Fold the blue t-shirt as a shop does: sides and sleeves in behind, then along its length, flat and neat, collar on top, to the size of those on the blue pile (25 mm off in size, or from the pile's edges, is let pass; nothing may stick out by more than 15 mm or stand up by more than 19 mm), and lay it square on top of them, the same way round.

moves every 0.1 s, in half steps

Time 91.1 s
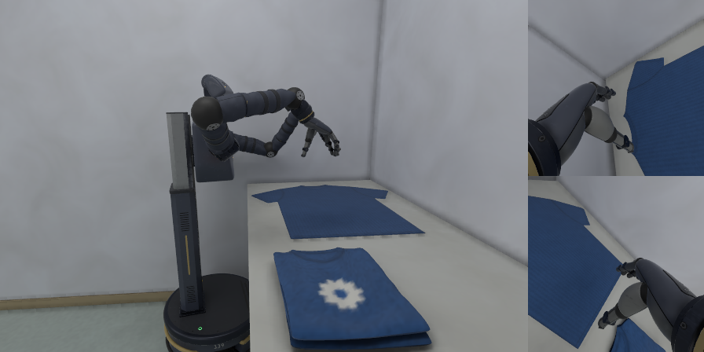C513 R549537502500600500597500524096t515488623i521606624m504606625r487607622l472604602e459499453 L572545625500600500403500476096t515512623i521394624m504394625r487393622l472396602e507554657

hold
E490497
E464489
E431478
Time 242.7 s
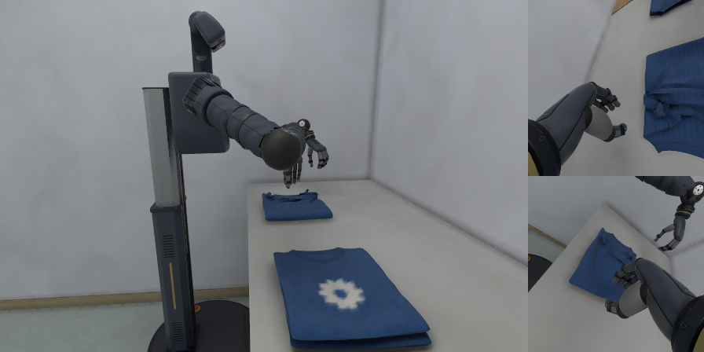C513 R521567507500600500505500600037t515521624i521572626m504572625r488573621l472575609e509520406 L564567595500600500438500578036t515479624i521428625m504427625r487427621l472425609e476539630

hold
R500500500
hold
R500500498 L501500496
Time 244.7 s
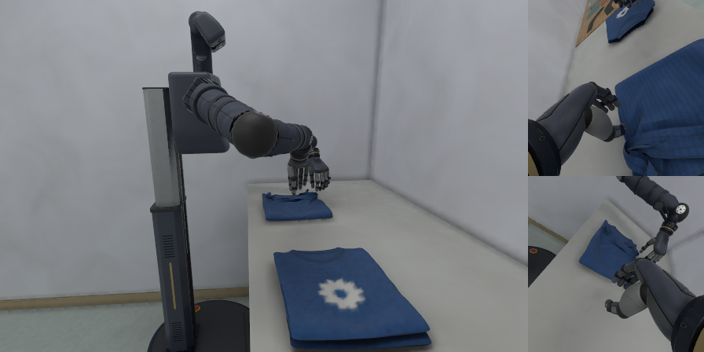C513 R524567488500600500504500600037t515521624i521572626m504572625r488573621l472575609e494510392 L557584556500600500472500596036t515479624i521428625m504427625r487427621l472425609e484548614

R503500474 L493554479500508500500
R505500478 L495550489500506498500
R505498480 L497548496
R502498482 L496544499
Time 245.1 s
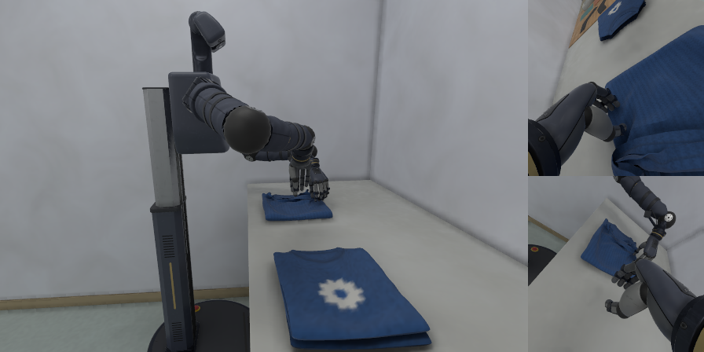C513 R525567483500600500504500600037t515521624i521572626m504572625r488573621l472575609e491507389 L556595553500600500477500597036t515479624i521428625m504427625r487427621l472425609e482551610

R502500482 L496538503
R502502486 L499530506
L499518504
R500500498
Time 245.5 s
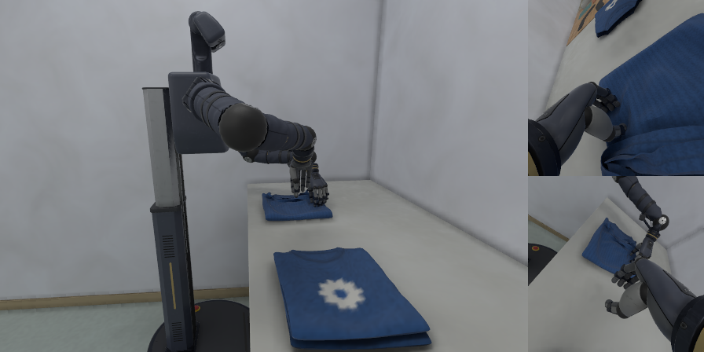C513 R526567480500600500504500600037t515521624i521572626m504572625r488573621l472575609e489506388 L555602553500600500477500597036t515479624i521428625m504427625r487427621l472425609e481553609

hold
hold
L499498508
L500500518
L499500526
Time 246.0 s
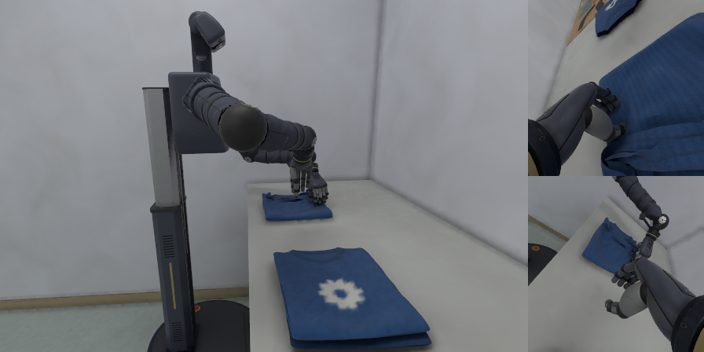C513 R526567480500600500504500600037t515521624i521572626m504572625r488573621l472575609e489506388 L555602555500600500477500597036t515479624i521428625m504427625r487427621l472425609e480553610

L498500532
L498500534
L497500536
L497500538
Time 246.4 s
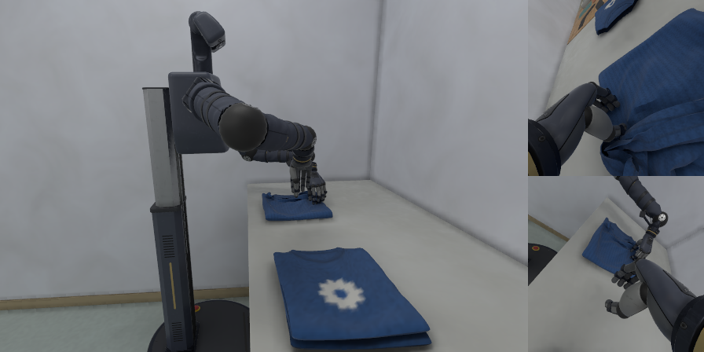C513 R526567480500600500504500600037t515521624i521572626m504572625r488573621l472575609e489506388 L555602562501600500477500597036t515478624i521428625m504427625r487427621l472425609e479552614

L497500540
L497500540
L497500538t500501500
L497500536
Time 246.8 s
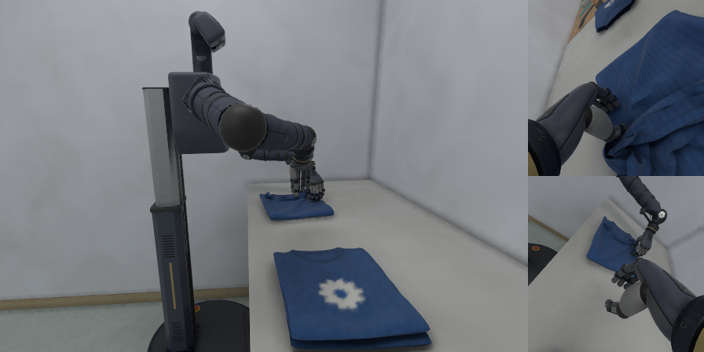C513 R526567480500600500504500600037t515521624i521572626m504572625r488573621l472575609e489506388 L554602570501600500477500597036t515478624i521428625m504427625r487427621l472425609e477550617

L498500532
L499500526
L499500522t500501500
L498500514
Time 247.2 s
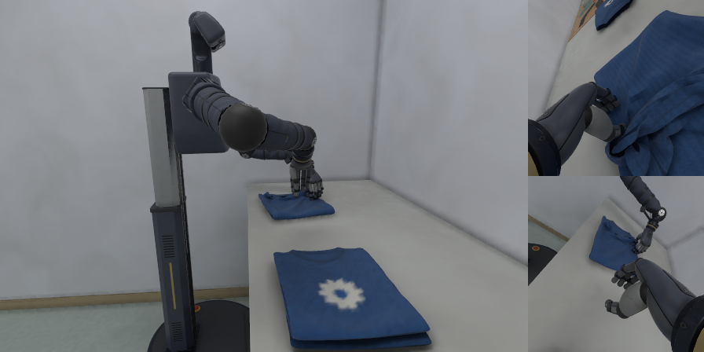C513 R526567480500600500504500600037t515521624i521572626m504572625r488573621l472575609e489506388 L554602576501600500477500597036t515478624i521428625m504427625r487427621l472425609e476549620

hold
L500500500
hold
Lt500502500
hold
R506500513
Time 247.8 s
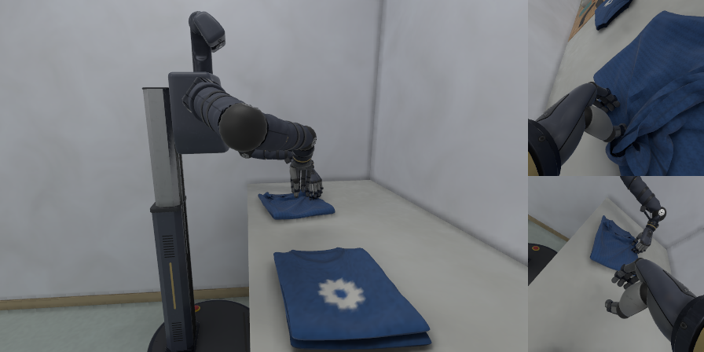C513 R526567480500600500504500600037t515521624i521572626m504572625r488573621l472575609e489506388 L554602577500600500477500597036t515479624i521428625m504427625r487427621l472425609e475549620

R518500533496498499500e539514523
R528502548494498499500 Lt500501501
R533504555494498499500
R535510559492498501500
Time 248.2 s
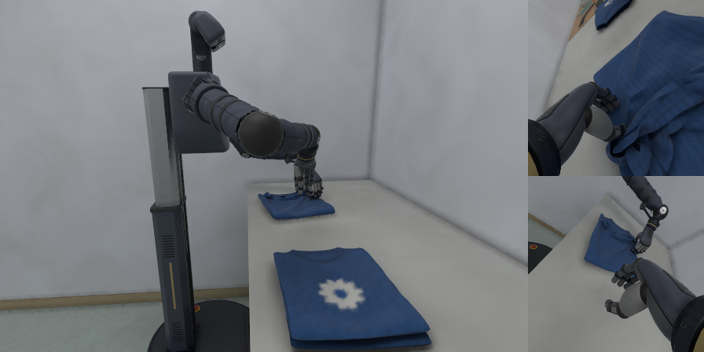C513 R531567489500600497503503600037t515521624i521572626m504572625r488573621l472575609e499511395 L554602577500600500477500597037t515479625i521428625m504427625r487427621l472425609e475549620

R536512563492498501500
R538514567492498499500
R540520568490498499500
R541526570490498499500
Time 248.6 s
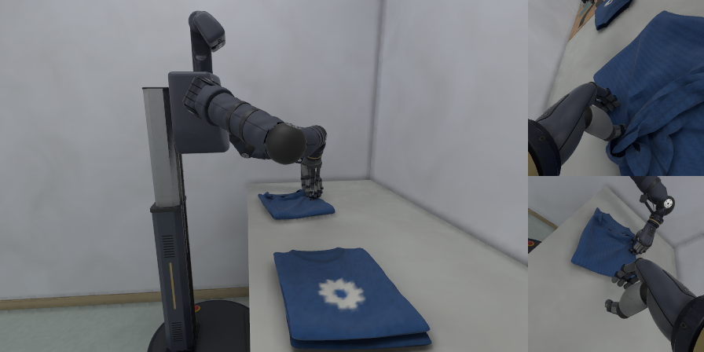C513 R539571502500599490502510599037t515521624i521572626m504572625r488573621l472575609e513517410 L554602577500600500477500597037t515479625i521428625m504427625r487427621l472425609e475549620

R539530570490496499500 Lt500500499
R538532567490496499500
R536536563490498499500
R534540561490498499500e536510581
